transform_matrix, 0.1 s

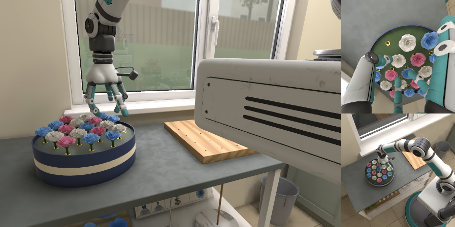R 633 150 171, 0 0 -100, 19 98 0, 50, tips 0 -33 146, 112 -36 129, 19 27 146, -19 26 146, -111 -36 130. Base. Camera 8 370 347, 76 -59 -28, -61 -79 3
matrix: -0.981 0.194 0.002 0.633 0.194 0.981 -0.004 0.150 -0.002 -0.004 -1.000 0.171; gripper: 0.050; thumb: 0.000 -0.033 0.146; index: 0.112 -0.036 0.129; middle: 0.019 0.027 0.146; ring: -0.019 0.026 0.146; little: -0.111 -0.036 0.130
base: 0.000 0.000 0.000

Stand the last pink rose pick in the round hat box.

matrix: -0.981 0.194 -0.001 0.626 0.194 0.981 -0.005 0.131 0.000 -0.005 -1.000 0.192; gripper: 0.056; thumb: 0.000 -0.036 0.146; middle: 0.021 0.029 0.146; ring: -0.021 0.029 0.146; little: -0.113 -0.036 0.130
